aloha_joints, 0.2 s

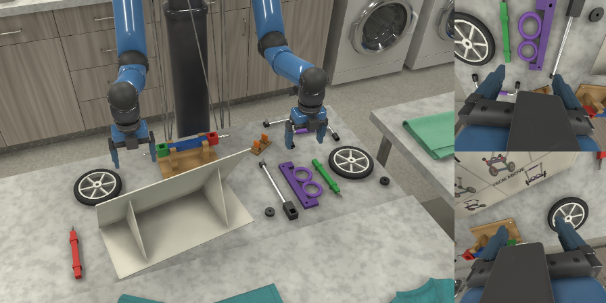R joints 9 25 89 0 -114 -9, 568 -291 174, 0 0 -100, 0 -100 0, 94. L joints 1 29 80 0 -108 -1, 599 222 153, 0 0 -100, 0 -100 0, 94. Torso joints 729. Base. Camera 1527 -279 1062, -71 19 -68, 26 96 0
[0.012, 0.498, 1.394, 0.000, -1.892, -0.012, 1.00, 0.154, 0.442, 1.553, 0.000, -1.993, -0.154, 1.00, 0.729, 0.000, 0.000, 0.000]

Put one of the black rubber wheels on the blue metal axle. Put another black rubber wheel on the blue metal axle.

[0.012, 0.503, 1.408, 0.000, -1.911, -0.012, 1.00, 0.154, 0.449, 1.565, 0.000, -2.011, -0.154, 1.00, 0.703, 0.000, 0.000, 0.000]
